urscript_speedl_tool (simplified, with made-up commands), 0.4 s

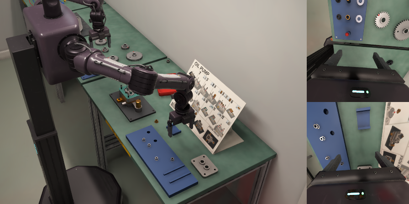R 127 1168 1212, -1 100 0, 88 0 48, 108. L -317 1085 1838, 0 100 0, 87 0 49, 98. Base. Camera 1256, 0 63 77, 100 0 0

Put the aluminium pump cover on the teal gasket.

right: speedl(in_tool([-0.242, 0.037, 0.035, -0.01, 0.00, 0.01]), a=5)
right: rq_move(5)
left: speedl(in_tool([-0.001, 0.000, 0.000, 0.00, 0.00, 0.00]), a=5)
left: rq_move(29)
set_base([0.000, 0.000, 0.000])
